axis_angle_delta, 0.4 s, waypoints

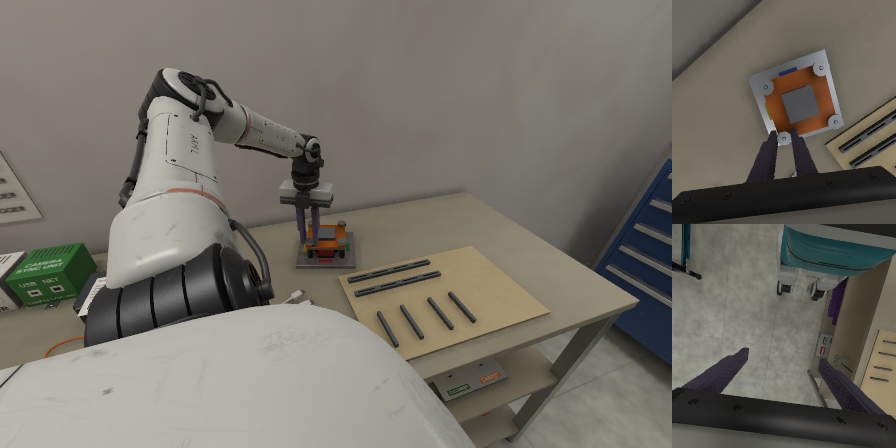R 371 -104 1205, 0 0 -100, 0 100 0, 128. L 252 715 926, 0 0 -100, 86 -51 0, 23. Base. Head 70 33. Camera 101 84 1394, 29 79 -54, 94 -34 0

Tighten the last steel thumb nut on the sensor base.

right position: 0.0 0.0 0.0
left position: 0.1 -0.1 0.0; rotation: 0.00 0.00 -1.00 26.5; gripper: 0.0
base: 0.0 0.0 0.0
head: -0.1 0.0
